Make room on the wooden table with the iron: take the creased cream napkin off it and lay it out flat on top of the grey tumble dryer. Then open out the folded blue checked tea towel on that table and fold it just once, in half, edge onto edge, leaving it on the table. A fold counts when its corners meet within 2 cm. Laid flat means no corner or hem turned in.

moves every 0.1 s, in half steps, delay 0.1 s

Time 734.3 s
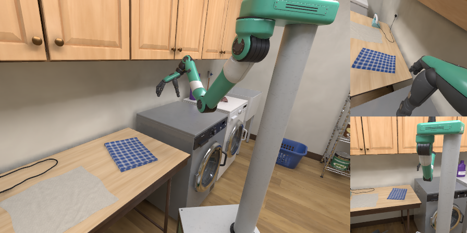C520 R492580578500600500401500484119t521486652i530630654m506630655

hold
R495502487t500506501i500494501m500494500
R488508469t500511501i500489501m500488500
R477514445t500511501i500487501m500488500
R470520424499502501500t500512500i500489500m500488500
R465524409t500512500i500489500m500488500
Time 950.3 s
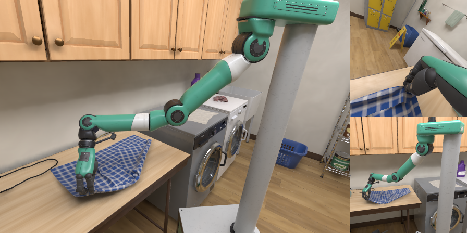C520 R422643401500600500511500401000t521552654i532564655m505562654

R501534490499494501500
R501530493
R500526494500498500500
R500516497
R500504500
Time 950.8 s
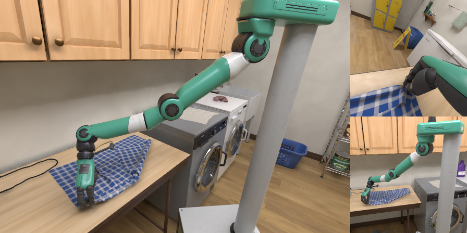C520 R423652399501600500515500401000t521552654i532564655m505562654

hold
hold
Rt505534484i496478489
Rt503521490i497490495m501499497
Rt501496498i498508499m501514500
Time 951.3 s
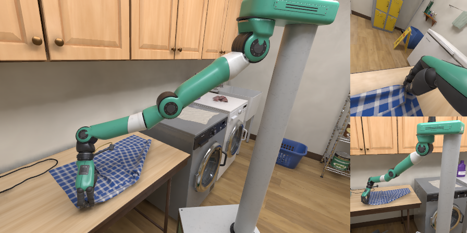C520 R423652399501600500515500401000t521552653i532565655m505563654

Rt500478500i499519500m501523501
Rt502473501i499522499m501520501
Ri499518500m500515501
Rt500491500i499508499m500506500
Rt500499500i500501500
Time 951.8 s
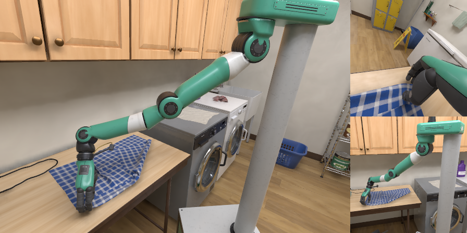C520 R423652399501600500515500401041t522527653i530589654m506588654

hold
hold
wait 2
R499480501t500495500i500506500m500505500
R499456504t500492500i500508500m500508500
R502440510
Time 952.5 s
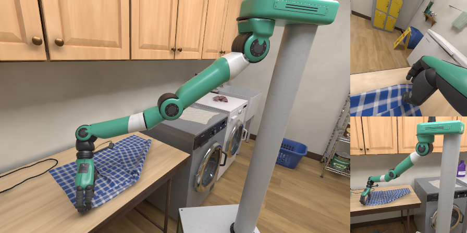C520 R422647399500600500516500401048t521524653i530593655m506593654

R500434517
R500444533500508500500
R501462551500518500500
R501480572500526500500
R498492586501532499500
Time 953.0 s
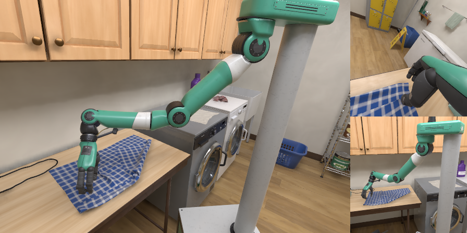C520 R422634410499600500503500400056t521520653i530596655m506597654

R500498596500534497500
R500498599500534500500
R500498599500536500500
R499500598500536500500
R499500598501534499500
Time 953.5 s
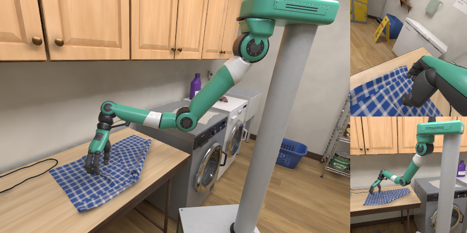C520 R423634438499600499469499405056t521520653i530596655m506597654

R499498598501534499500
R499498598501534501500
R499498598501534501500
R500500591503534500500
R500500582503532500500
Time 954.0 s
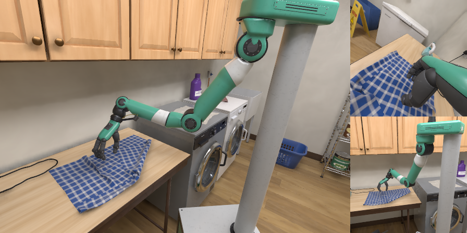C520 R423633465500600500440499420056t521520653i530596655m506597654

R501502578500530500500
R501504583500528500500
R502506588503526500500
R501510589503522500500
R503512590501522501500
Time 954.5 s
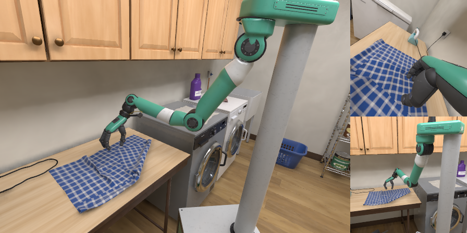C520 R424635489500600500421500438056t521520653i530596655m506597654

R504512589500524500500
R505514585500524500500
R504514581503522500500
R505512565503518500500
R501508545501514501500
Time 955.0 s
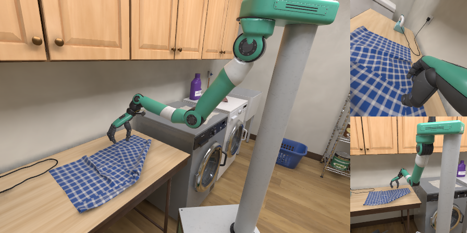C520 R425639511500600500410499457056t521520653i530596655m506597654

R501504523
hold
hold
hold
R503516503500498500500t500498500i500502500m500502500
R507532507t500494500i500506500m500506500
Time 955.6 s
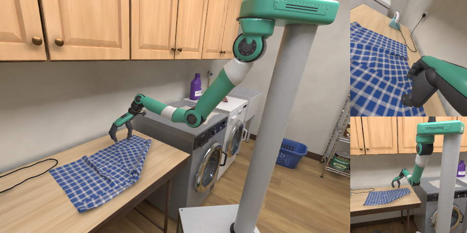C520 R425640514499600500409499459056t521520653i530596655m506597654

R512542508499496501500
R512544508499494504500
R510544510
R509540508499496501500
R507530504
